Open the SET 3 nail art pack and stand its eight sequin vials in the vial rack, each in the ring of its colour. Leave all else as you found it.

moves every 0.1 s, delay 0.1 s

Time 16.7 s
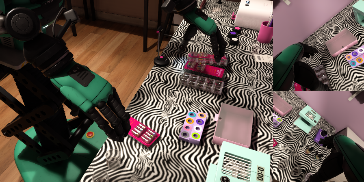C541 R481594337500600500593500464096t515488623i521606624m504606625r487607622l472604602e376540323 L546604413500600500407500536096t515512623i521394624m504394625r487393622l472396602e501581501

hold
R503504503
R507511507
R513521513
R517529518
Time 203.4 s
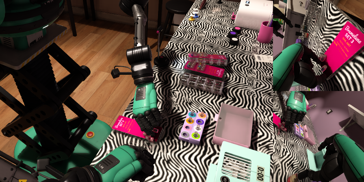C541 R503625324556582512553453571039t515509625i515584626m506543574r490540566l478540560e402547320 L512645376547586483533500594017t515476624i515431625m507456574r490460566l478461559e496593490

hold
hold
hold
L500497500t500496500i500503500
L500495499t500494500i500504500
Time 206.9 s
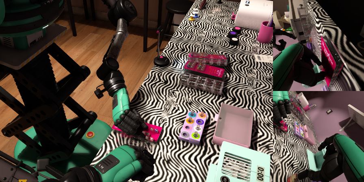C541 R503625324556582512553453571039t515509625i515584626m506543574r490540566l478540560e402547320 L504648375579555472533500594007t515469624i516437625m506457574r490459566l479461560e484608494

L501500500t500495500i500505500
Lt500495500i500505500
Li501505500
Lt501497499i501504499m500500499r500500499l500500499
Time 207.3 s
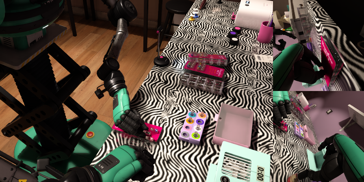C541 R503625324556582512553453571039t515509625i515584626m506543574r490540566l478540560e402547320 L504648375579555472533500594000t515464625i516442626m506457574r490459566l479461560e484608494

Lt501497498i501504498m500500497r500500497l500500498
Lt501493498i501507498l501500497
Lm500500497r500500497
Lt500494499m500500497r500500497l501499498
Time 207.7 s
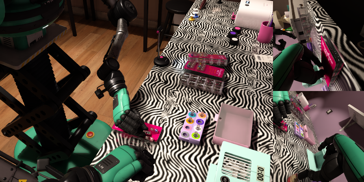C541 R503625324556582512553453571039t515509625i515584626m506543574r490540566l478540560e402547320 L504648375579555472533500594000t515463624i516443626m506456571r490459563l479461557e484608494

hold
hold
hold
hold
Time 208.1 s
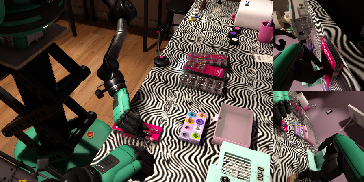C541 R503625324556582512553453571039t515509625i515584626m506543574r490540566l478540560e402547320 L504648375579555472533500594000t515463625i516443626m506456569r490459561l479460556e484608494

Lt501493498m500500499r500499499l500500499
hold
hold
Li501507498m500500499
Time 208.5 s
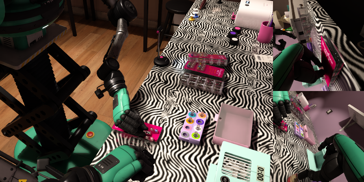C541 R503625324556582512553453571039t515509625i515584626m506543574r490540566l478540560e402547320 L504648375579555472533500594000t515463625i516443626m506456568r490459560l479460555e484608494

hold
Ll500499499
Lr499500499
Lm500500499
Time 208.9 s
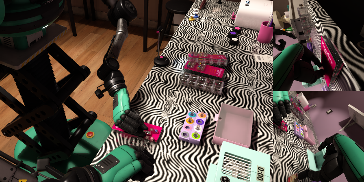C541 R503625324556582512553453571039t515509625i515584626m506543574r490540566l478540560e402547320 L504648375579555472533500594000t515463625i516443626m506456568r490459560l479460554e484608494

hold
hold
hold
hold
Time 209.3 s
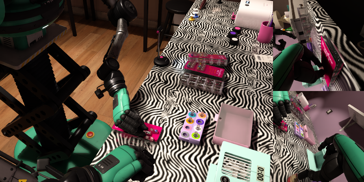C541 R503625324556582512553453571039t515509625i515584626m506543574r490540566l478540560e402547320 L504648375579555472533500594000t515463625i516443626m506456567r490459560l478459554e484608494

hold
hold
hold
hold
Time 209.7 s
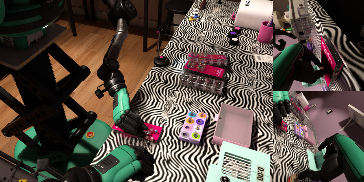C541 R503625324556582512553453571039t515509625i515584626m506543574r490540566l478540560e402547320 L504648375579555472533500594000t515463625i516443626m506456567r490459560l478459554e484608494

hold
hold
hold
hold
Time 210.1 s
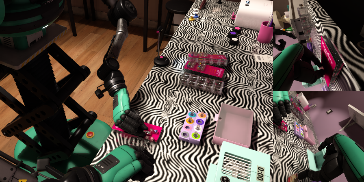C541 R503625324556582512553453571039t515509625i515584626m506543574r490540566l478540560e402547320 L504648375579555472533500594000t515463625i516443626m506456567r490459560l478459554e484608494

hold
hold
hold
hold
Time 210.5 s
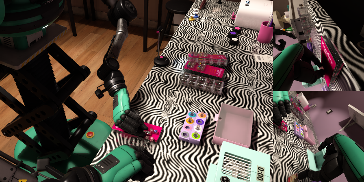C541 R503625324556582512553453571039t515509625i515584626m506543574r490540566l478540560e402547320 L504648375579555472533500594000t515463625i516443626m506456567r490459560l478459554e484608494

hold
hold
hold
hold
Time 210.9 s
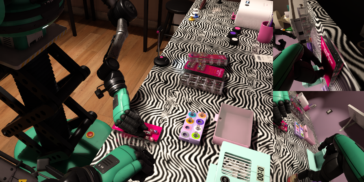C541 R503625324556582512553453571039t515509625i515584626m506543574r490540566l478540560e402547320 L504648375579555472533500594000t515463625i516443626m506456567r490459560l478459554e484608494

hold
hold
hold
hold
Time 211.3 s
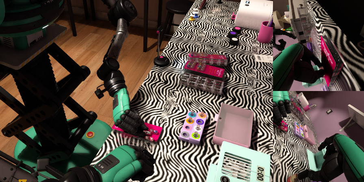C541 R503625324556582512553453571039t515509625i515584626m506543574r490540566l478540560e402547320 L504648375579555472533500594000t515463625i516443626m506456567r490459560l478459554e484608494

hold
hold
hold
hold
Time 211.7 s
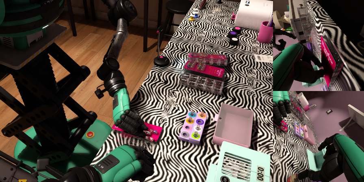C541 R503625324556582512553453571039t515509625i515584626m506543574r490540566l478540560e402547320 L504648375579555472533500594000t515463625i516443626m506456567r490459560l478459554e484608494

hold
hold
hold
hold
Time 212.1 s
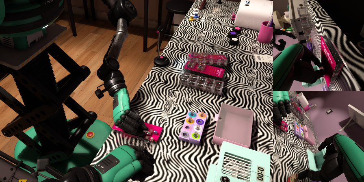C541 R503625324556582512553453571039t515509625i515584626m506543574r490540566l478540560e402547320 L504648375579555472533500594000t515463625i516443626m506456567r490459560l478459554e484608494

hold
hold
hold
hold
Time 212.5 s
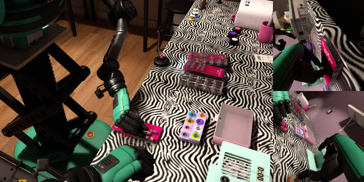C541 R503625324556582512553453571039t515509625i515584626m506543574r490540566l478540560e402547320 L504648375579555472533500594000t515463625i516443626m506456567r490459560l478459554e484608494

hold
hold
hold
hold
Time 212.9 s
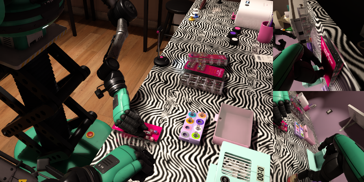C541 R503625324556582512553453571039t515509625i515584626m506543574r490540566l478540560e402547320 L504648375579555472533500594000t515463625i516443626m506456567r490459560l478459554e484608494

L500499500
L500497500
L500495500t501495499
L500494500
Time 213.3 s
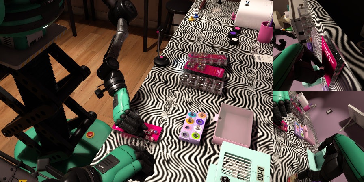C541 R503625324556582512553453571039t515509625i515584626m506543574r490540566l478540560e402547320 L504647375579555472533500594000t515463625i516443626m506456567r490459560l478459554e484607494

L500493501m500500501r500500501
L499492501t501493498i501506498l500501501
L499494500
hold
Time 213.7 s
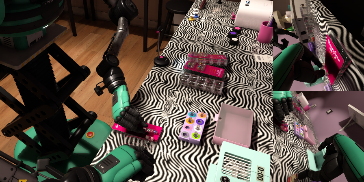C541 R503625324556582512553453571039t515509625i515584626m506543574r490540566l478540560e402547320 L504644375579555472533500594000t515464625i516443626m506456568r490459560l478460555e485607494

hold
hold
L501496500498498502500
L502493500496495504500
L503493500493491507500
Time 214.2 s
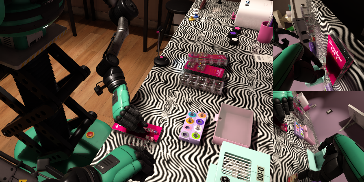C541 R503625324556582512553453571039t515509625i515584626m506543574r490540566l478540560e402547320 L504644375579555472532502595000t515463625i516443626m506456568r490459560l478460555e485607494

L504494499491488509500
L505494499489487510500
L506494499489487510500
L507495500490487510500
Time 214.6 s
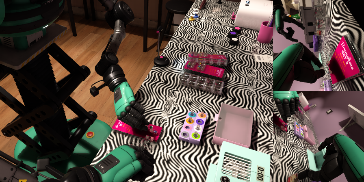C541 R503625324556582512553453571039t515509625i515584626m506543574r490540566l478540560e402547320 L506641375575561477516517597000t515463625i516443626m506456568r490459560l478460555e480611494

L508495500490487509500e489508496
L508495499490487509500
L509496499489487510500
L510496499489488510500
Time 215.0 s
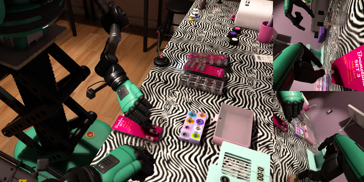C541 R503625324556582512553453571039t515509625i515584626m506543574r490540566l478540560e402547320 L509639375569570481491534594000t515463625i516443626m506456568r490459560l478460555e473616492

L511496500490487509500
L512495500490487509500
L512496500490487510500
L512496499489487510500
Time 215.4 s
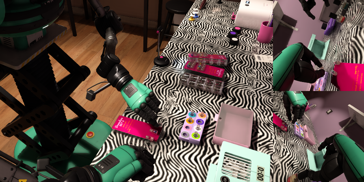C541 R503625324556582512553453571039t515509625i515584626m506543574r490540566l478540560e402547320 L514638375562576482469545584000t515463625i516443626m506456568r490459560l478460555e468619488

L512497499490487510500
L512497499490487510500
L513497499490487509500
L513498500490487509500
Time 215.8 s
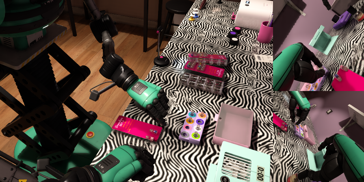C541 R503625324556582512553453571039t515509625i515584626m506543574r490540566l478540560e402547320 L518637375555582481450550570000t515463625i516443626m506456568r490459560l478460555e464620485

L513498500490488510500
L513498500489488510500
L513498500489487510500e496499489
L513499501490487510500e505496491
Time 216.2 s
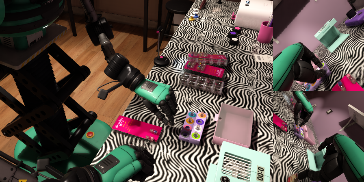C541 R503625324556582512553453571039t515509625i515584626m506543574r490540566l478540560e402547320 L524637374545586477429551549000t515463625i516443626m506456568r490459560l478460555e460620478

L513499501490487509500e508494492
L512499501490487510500e510493494
L511499500490487510500e513492495
L510500500490487510500e512492494
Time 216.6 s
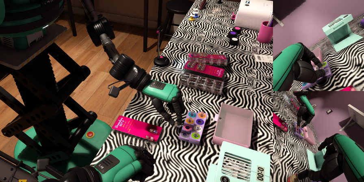C541 R503625324556582512553453571039t515509625i515584626m506543574r490540566l478540560e402547320 L529636374538588471415545526000t515463625i516443626m506456568r490459560l478460555e465618476

L510501501490487510500e510493494
L509500500490488510500e512492495
L508500500490488510500e513491496
L508500501490487510500e510492495
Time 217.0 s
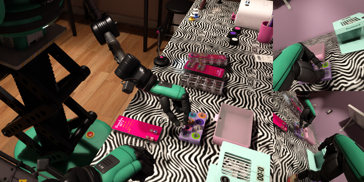C541 R503625324556582512553453571039t515509625i515584626m506543574r490540566l478540560e402547320 L532637374532588465407536506000t515463625i516443626m506456568r490459560l478460555e468615474

L507501501490487510500e509492495
L505501500490487510500e511492496
L504501501490487510500e509493496
L503503501490487510500e507494497
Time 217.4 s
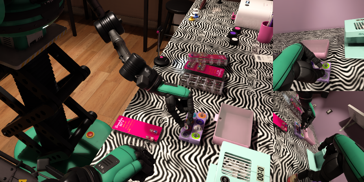C541 R503625324556582512553453571039t515509625i515584626m506543574r490540566l478540560e402547320 L535637374526586456404519481000t515463625i516443626m506456568r490459560l478460555e474611472

L502503501490488510500e504495497
L501503501491490509500e504495498
L500502501493492507500e505495499
L500503501
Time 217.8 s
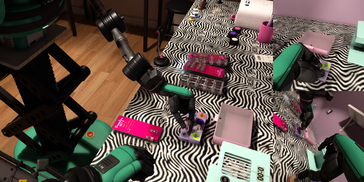C541 R503625324556582512553453571039t515509625i515584626m506543574r490540566l478540560e402547320 L536639374523583448406504465000t515463625i516443626m506456568r490459560l478460555e475610471

R500500500 L500504500
L500506500500500500500
L499506500
L500505500
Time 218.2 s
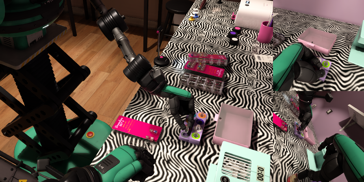C541 R503625324556582512553453571039t515509625i515584626m506543574r490540566l478540560e402547320 L536640374523582447408500461000t515463625i516443626m506456568r490459560l478460555e475609471

L500504500
hold
hold
hold
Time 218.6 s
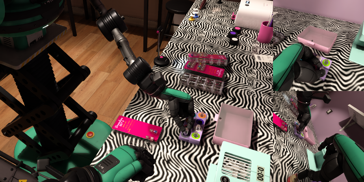C541 R503625324556582512553453571039t515509625i515584626m506543574r490540566l478540560e402547320 L536642374523582447408501461000t515463625i516443626m506456568r490459560l478460555e475609471

L499500500
L499501499
L499501499
L499501500t500494498
hold
